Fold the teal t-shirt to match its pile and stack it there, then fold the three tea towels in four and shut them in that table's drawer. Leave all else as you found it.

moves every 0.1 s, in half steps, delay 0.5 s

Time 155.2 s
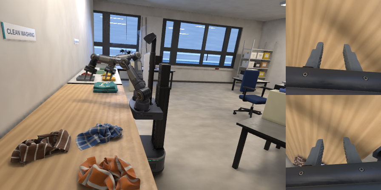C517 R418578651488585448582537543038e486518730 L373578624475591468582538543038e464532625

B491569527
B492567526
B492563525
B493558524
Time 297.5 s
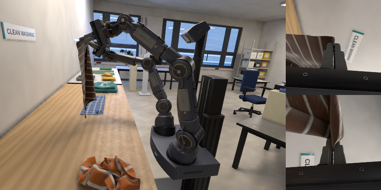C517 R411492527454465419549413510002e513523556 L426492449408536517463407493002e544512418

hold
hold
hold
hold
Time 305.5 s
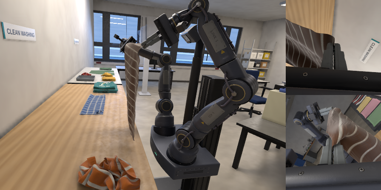C517 R484493493527506404440579488002e543514553 L500493416420557519440421488002e586523383

B501442501
B501452501
B501465501
B500479500
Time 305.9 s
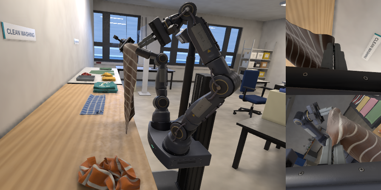C517 R480493514527505404440579488002e539514571 L495493438421558519440421488002e583523402

hold
hold
hold
hold
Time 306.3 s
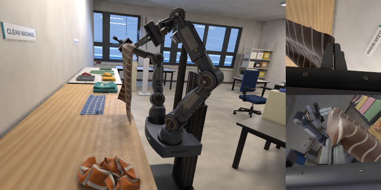C517 R475493536527505404440579487002e534514593 L491493460421558518440421488002e578523424

hold
hold
hold
R503500501500500500500 L503500501
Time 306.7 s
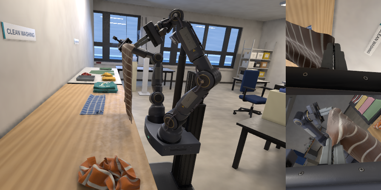C517 R475493538527506404440579488002e533514598 L491493461420558519440421488002e577523429

hold
R501498502 L502498499
hold
hold
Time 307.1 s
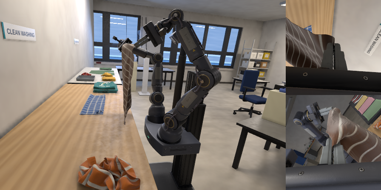C517 R475493538527505404440579488002e533514598 L490493462420558519440421488002e577523429

hold
hold
hold
hold
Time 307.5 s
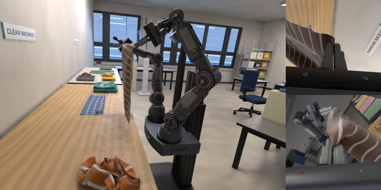C517 R475493538527506404441579488002e533514598 L491493462420558519440421488002e577523429

hold
hold
hold
hold
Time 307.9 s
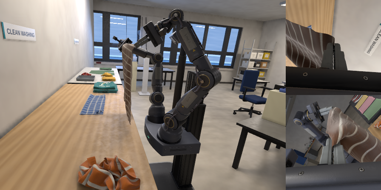C517 R475493538528506404441579488002e533514598 L491493462420558519440421488002e577523429

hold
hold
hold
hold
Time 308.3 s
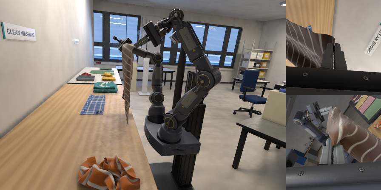C517 R475493538528506404441579488002e533514598 L491493462420558519440421488002e577523429

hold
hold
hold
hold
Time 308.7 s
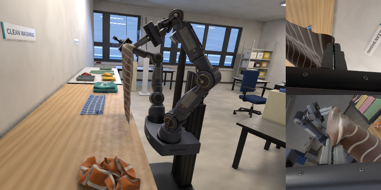C517 R475493538528506404441579488002e533514598 L491493462420558519440421488002e577523429

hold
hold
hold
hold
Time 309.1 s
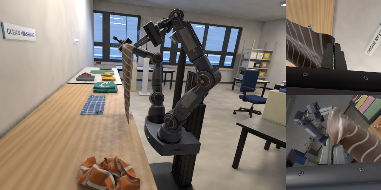C517 R475493538528506404441579488002e533514598 L491493462420558519440421488002e577523429

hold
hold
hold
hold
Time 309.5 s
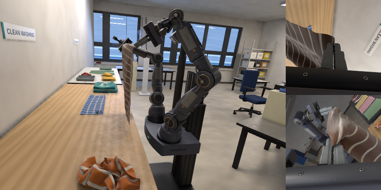C517 R475493538528506404441579488002e533514598 L491493462420558519440421488002e577523429

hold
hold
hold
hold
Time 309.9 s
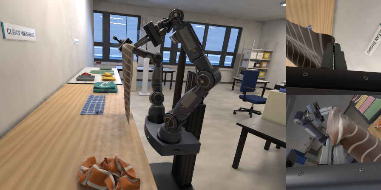C517 R475493538528506404441579488002e533514598 L491493462420558519440421488002e577523429

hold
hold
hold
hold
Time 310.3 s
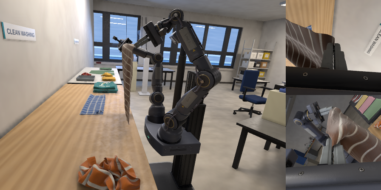C517 R475493538528506404441579488002e533514598 L491493462420558519440421488002e577523429

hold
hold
R498502501
R500516500 L502500499
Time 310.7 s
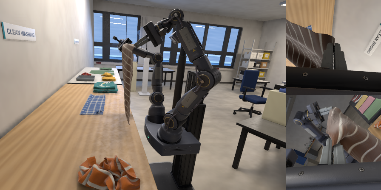C517 R475493538528506404441579488002e533514598 L491493462420558519440421488002e577523429

R502534496500502500500 L501500497
R502554492501502497500 L501502494501500497500
R501566487 L501504494
R500574488501500497500 L501508497500500496500
R500574493501500497500 L501512497501500494500
R498576497502500496500 L497522499
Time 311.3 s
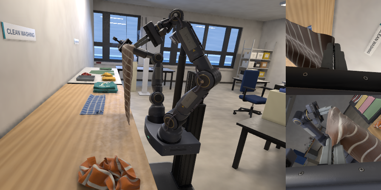C517 R475495538527505404441579487002e534514598 L491493462420558519440421488002e577523429

R492574498 L492532498501500494500
R480572498 L481550496501500494500
R469570496503498501500 L472566494502500492500
R461568494 L466572491502500492500
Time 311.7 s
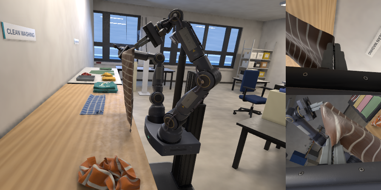C517 R475509535527505404442581488002e537514599 L491495461422560519438422488002e578523429

R458564494502498503500 L462566489
R455558493502498503500 L457560489501500494500
R454552491502498503500 L456554490501500494500
R452550492502498503500 L452552488500500493500
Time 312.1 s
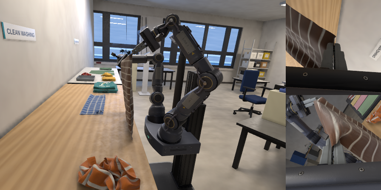C517 R473524534527505404444582488002e535514598 L487503461424562520435425487002e579524428

R451548493502498506500 L449552487500500493500
R448548493502496506500 L446552487501500494500
R448548493 L446552489501500494500
R450548492502496503500 L446554489503500493500
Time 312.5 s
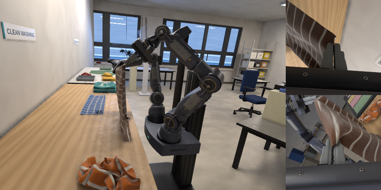C517 R464537532530507405442581488002e524515597 L479517459428566521431429486002e581525428

R454546494503496505500 L448552488501498494500
R454546494504496507500 L449552487501498494500
R452546495502498506500 L450550489500500493500
R451548493502498506500 L450552489500500493500
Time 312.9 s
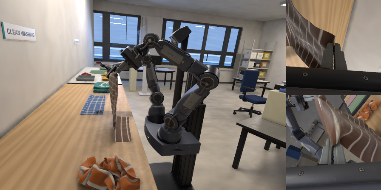C517 R453548530532509406440579487002e510518596 L468528456431569521428432486002e578522430

R450550492503496505500 L446552487501500494500
R452548492503496505500 L446550487501500494500
R451546491503496505500 L445548488501500494500
R451546493502496506500 L446548489501500494500
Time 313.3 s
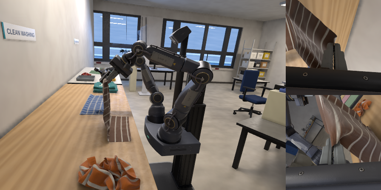C517 R441559528534512407437577487002e494524593 L455540454435573522424437485002e570517437

R451546493503496508500 L446546489
R451544493503496508500 L444546491501500497500
R451540491504496507500 L444544491500498496500e424502537
R450540489505496508500 L444548491501498494500
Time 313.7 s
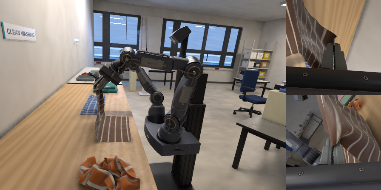C517 R432568527537515408435575487002e485530590 L445550452438575523421440485002e561514443

R452542488504496510500 L446548489
R453540490503496508500 L445546485501500497500
R454538491503496508500 L446544487501500497500
R462530493502498506500 L457534489501500497500
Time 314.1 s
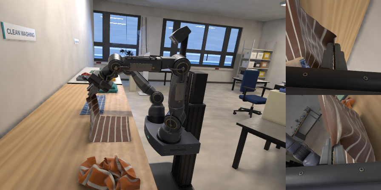C517 R421577525539519410432572486002e474540587 L434560450441577523419443484002e548512450

R477520493500498504500 L474524493501500497500
R491508496 L491510496
hold
hold
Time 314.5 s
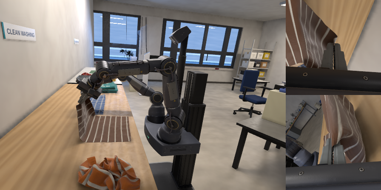C517 R411586523541524412429568485002e464553582 L422570447443579523418446484002e532514455

hold
L501498502
hold
R504498502 L501498502
